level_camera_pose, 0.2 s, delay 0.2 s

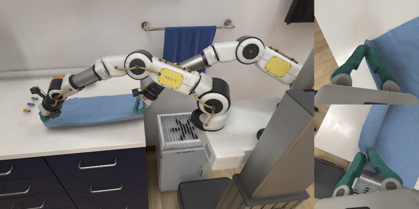R -83 539 606, -57 81 -12, -67 -38 64, 2. L -467 540 556, -59 80 7, 51 31 80, 2. Camera 1523, 1 64 77, 100 -1 0
R479635402443581488433462564002 L383635389441580507551531580002

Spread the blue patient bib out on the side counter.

R480642395443581485432464564004 L384642382444583504552531580005
